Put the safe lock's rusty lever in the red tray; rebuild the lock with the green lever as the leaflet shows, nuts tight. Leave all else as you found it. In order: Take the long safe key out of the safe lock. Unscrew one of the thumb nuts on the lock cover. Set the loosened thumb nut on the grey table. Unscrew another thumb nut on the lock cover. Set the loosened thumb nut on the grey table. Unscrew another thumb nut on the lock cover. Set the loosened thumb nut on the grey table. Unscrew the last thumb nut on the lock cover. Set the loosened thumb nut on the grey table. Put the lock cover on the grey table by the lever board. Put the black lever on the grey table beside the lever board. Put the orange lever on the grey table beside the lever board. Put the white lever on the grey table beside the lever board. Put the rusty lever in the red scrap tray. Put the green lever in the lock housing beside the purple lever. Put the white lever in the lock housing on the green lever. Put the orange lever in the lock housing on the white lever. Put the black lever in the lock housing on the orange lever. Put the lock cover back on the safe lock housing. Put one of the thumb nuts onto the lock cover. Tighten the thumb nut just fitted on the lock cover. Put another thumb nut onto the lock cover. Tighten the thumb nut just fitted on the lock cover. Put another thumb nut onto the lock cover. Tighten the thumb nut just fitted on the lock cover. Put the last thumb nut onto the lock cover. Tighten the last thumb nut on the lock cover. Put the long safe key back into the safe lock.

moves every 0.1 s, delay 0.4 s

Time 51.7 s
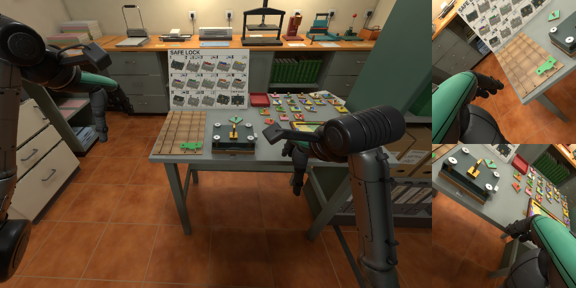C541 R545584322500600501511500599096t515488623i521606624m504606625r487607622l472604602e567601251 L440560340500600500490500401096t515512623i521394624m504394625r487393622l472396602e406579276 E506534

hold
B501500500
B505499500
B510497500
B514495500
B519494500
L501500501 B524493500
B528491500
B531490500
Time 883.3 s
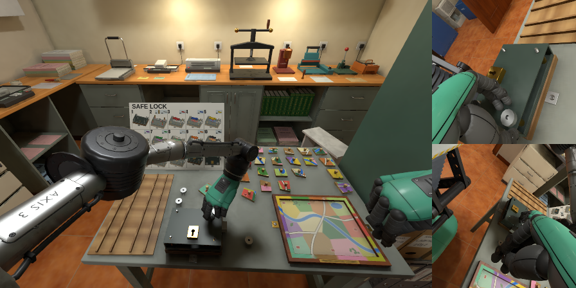C537 R573579289500600500400500508000t515559618i524548625m505540620r490542560l479541554e617578225 L500630334500600500568499574034t515478624i524428626m507429625r490460566l479461559e459551305 E506534

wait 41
L500499500500492500500
L500499500500482500500
L500500500500468500500
L500500500500457500500e482506501
L499500500500451499500e472504502
L499500500500450499500e463503502
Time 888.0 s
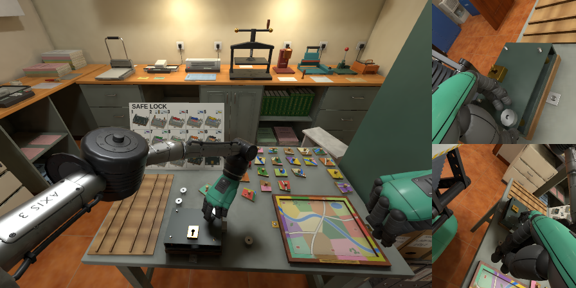C537 R573579289500600500400500508000t515559618i524548625m505540620r490542560l479541554e617578226 L500630334500600500558499581034t515478624i524428626m507429625r490460566l479461559e458552305 E506534

L500500500500450499500e456502500
L500500500500450499500e451502497
L500499500500450499500e448499494
L500499500500450499500e449497490
L500500499500449499500e451496487
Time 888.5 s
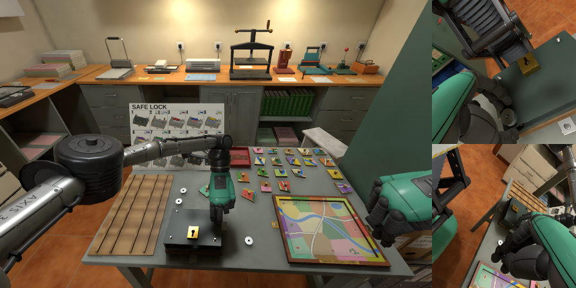C537 R573579289500600500400500508000t515559618i524548625m505540620r490542560l479541554e617578225 L500630335499600501477499597034t515478624i524428626m507429625r490460566l479461559e443554305 E506534

L500499499500449499500e454491485
L500500499500451499500e461487486
L500499499501453499500e470481490
L501498499501462499500e483475495
L501499499501473498500e494475499
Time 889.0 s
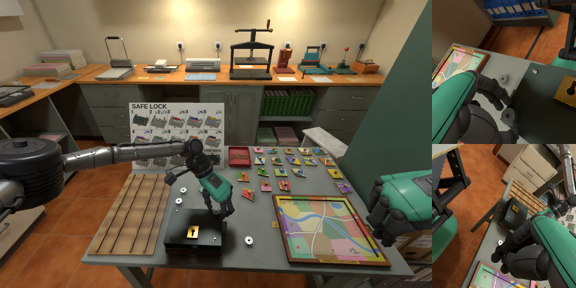C537 R573579289500600500400500508000t515559618i524548625m505540620r490542560l479541554e617578225 L500630335498600500409498541034t515478624i524428626m507429625r490460566l479461559e418552300 E506534

L501498500501478499500
L500500499500479500500e507473505
L500500499500480500500e509474505
L499500499499480500500
L501498499499479499500
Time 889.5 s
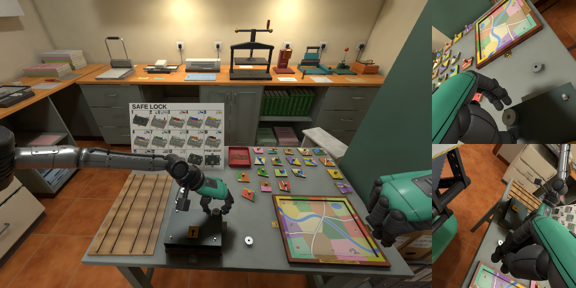C537 R573580289500600500400500508000t515559618i524548625m505540620r490542560l479541554e617578225 L500630335499600501402500479034t515478624i524428626m507429625r490460566l479461559e411541299 E506534

L500500499500477500500
L499500500501477500500
L499500501501471500500
L500500501500461500500e503524499
L501499500500453500500e514522505
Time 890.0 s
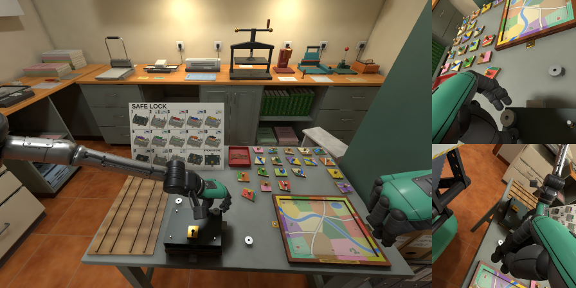C537 R573579289500600500400500508000t515559618i524548625m505540620r490542560l479541554e617578226 L500630334500600500417499444034t515478624i524428626m507429625r490460566l479461559e410539298 E506534

L501499500501450500500e524521509
L500500500501449500500e531521511
L501499500500449500500e537519511
L500501500499450501500e541520509
L500501499499450501500e542520506
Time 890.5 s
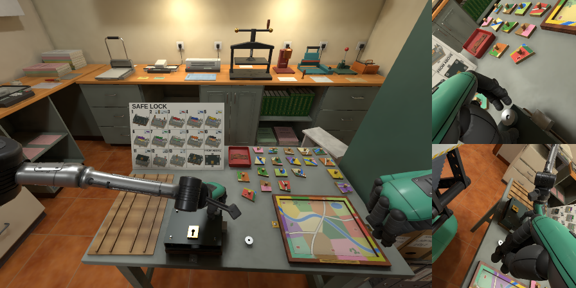C537 R573579289500600500400500508000t515559618i524548625m505540620r490542560l479541554e617578226 L499629334500600500474500403034t515478624i524428626m507429625r490460566l479461559e413551299 E506534

L501501499500450501500e542520503
L501500499500450501500e540520500
L501500499499456501500t500499500i500502499m500501500e534516498
L500501498499468501500
L500500499499482500500i500501500
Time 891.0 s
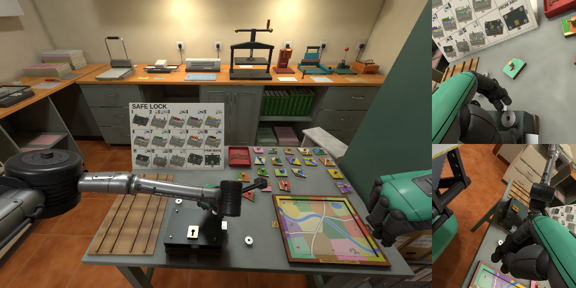C537 R573579289500600500400500508000t515559618i524548625m505540620r490542560l479541554e617578226 L499630334501600501561500421034t515478624i524428626m507429625r490460566l479461559e433562302 E506534

L500500499499493500500
hold
hold
Lt500495500i500506500m500505500
hold
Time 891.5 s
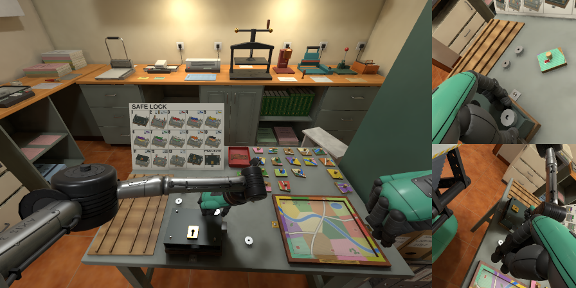C537 R573579289500600500400500508000t515559618i524548625m505540620r490542560l479541554e617578225 L500630334501600500592499460032t515477624i524430625m506430625r490460566l479461559e443567301 E506534

Lt500495500i500506500m500505500
Lt500495500i500506500m500505500
Li500506500m500505500
Lt500501500i500501500m500505500
Lt500495498i499504498m500501499
Lt501487497i499507498m500504498r500499498l500499498
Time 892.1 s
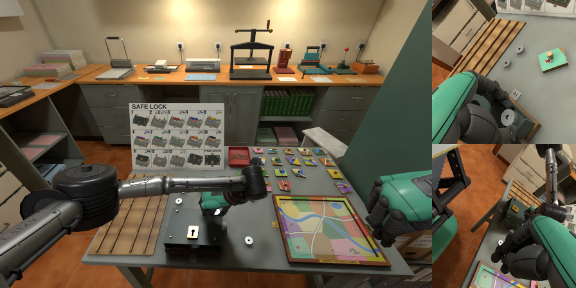C537 R573579289500600500400500508000t515559618i524548625m505540620r490542560l479541554e617578225 L500630334500600500592500460021t515472624i524436626m506435625r490460566l479461559e443567301 E506534

Lt501485496i499508498r500500497l501500497
Lm499505498r500500497l501500497
Lt502486496i498508497m499506497r500500497l501499497
Li498509497r500500497l500500498
L500500500500505500500t502486496m500506498r500500497l500500498
L500500500500512500500t502485495r500499497l500500498
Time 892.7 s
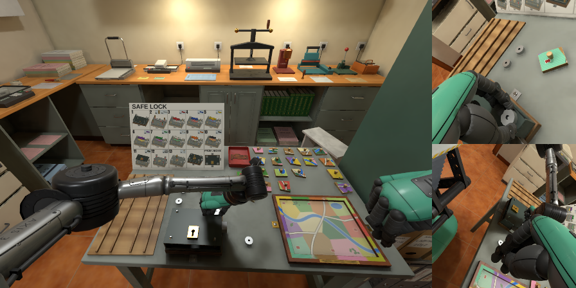C537 R573579289500600500400500508000t515559618i524548625m505540620r490542560l479541554e617578225 L500630334500600500592500460017t515470624i524438626m507438625r490460564l479461557e443567301 E506534

L500500500501520500500m500506498l500499498
L500500500501527500500t501484495i498509497r500499497l500499498
L499500500500531500500e477486503
L499500500500532500500e476485502
L499500500500532500500i498510497m500507497r500499499l500499499e475486500
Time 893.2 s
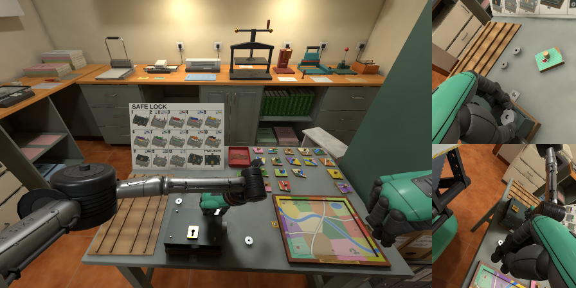C537 R573579289500600500400500508000t515559618i524548625m505540620r490542560l479541554e617578226 L500630334500600500586500449016t515470624i524439626m506438625r490459559l479461553e440566302 E506534

L499499500500532500500t501482494i498511496e474487498
L499499500500532500500r500499499e474487497
L500500500500532500500m500507497r499499499l500499500e474487496
L500500500500532500500e475488495
L499500500500532500500e475488493
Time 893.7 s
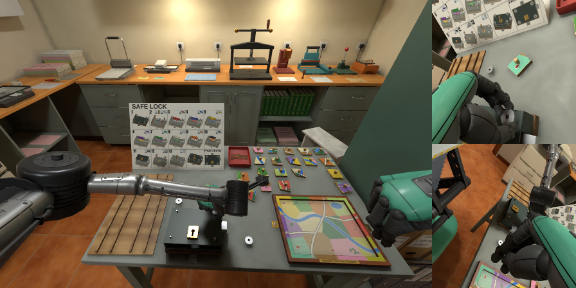C537 R573579289500600500400500508000t515559618i524548625m505540620r490542560l479541554e617578226 L499630334500600500546500411016t516469624i524439626m506439625r490458557l478459551e428559302 E506534

L499500500500531500500e476488492
L499500500500531500500e478487492
L499500500499532499500e481487493
L499500500499532499500e484486494
L499500500500532500500
